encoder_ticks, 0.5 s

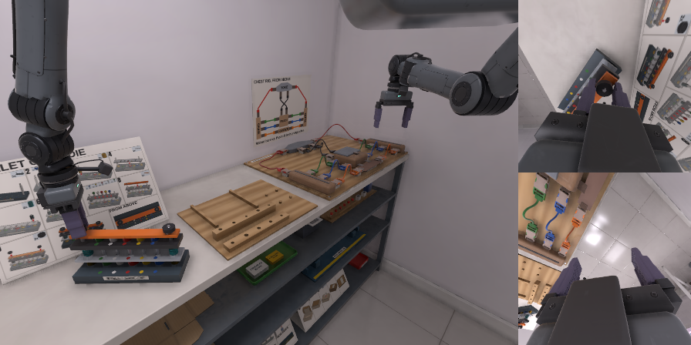R joints 29 -3 -4 74 -4 -104 9, 590 -188 258, 0 0 -100, 0 -100 0, 94. L joints -27 94 -62 77 0 16 -147, 60 716 134, 0 0 -100, 86 51 0, 33. Torso joints 788. Base. Camera -407 239 490, 91 8 -40, 8 -100 -2
2384,2010,2003,2891,2003,867,2150,94,1736,3119,1344,2930,2042,2234,373,33,788,0,0,2048

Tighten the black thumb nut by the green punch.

2384,2010,2003,2891,2003,867,2150,94,1752,3120,1328,2930,2043,2235,623,39,788,0,0,2048
